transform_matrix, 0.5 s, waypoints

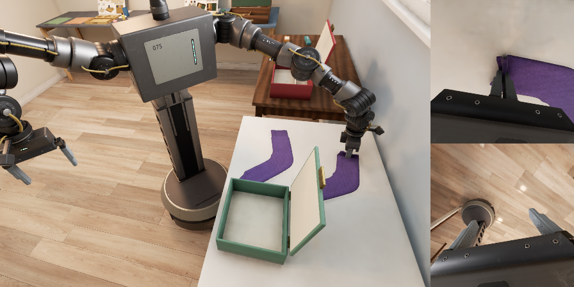R 381 -506 1128, 0 0 -100, 0 -100 0, 110. L 647 519 815, 10 7 -99, 59 -80 0, 4. Base. Camera 970 -265 1581, -65 30 -70, 49 87 -8
right matrix: 1.000 0.000 0.001 0.381 0.000 -1.000 0.001 -0.506 0.001 -0.001 -1.000 1.128; gripper: 0.110
left matrix: 0.799 0.594 0.097 0.647 0.590 -0.805 0.071 0.519 0.120 0.001 -0.993 0.815; gripper: 0.004
base: 0.000 0.000 0.000

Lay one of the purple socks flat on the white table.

right matrix: 1.000 0.000 0.000 0.382 0.000 -1.000 0.000 -0.505 0.000 0.000 -1.000 1.128
left matrix: 0.743 0.666 0.060 0.588 0.664 -0.746 0.055 0.491 0.082 -0.001 -0.997 0.857; gripper: 0.006
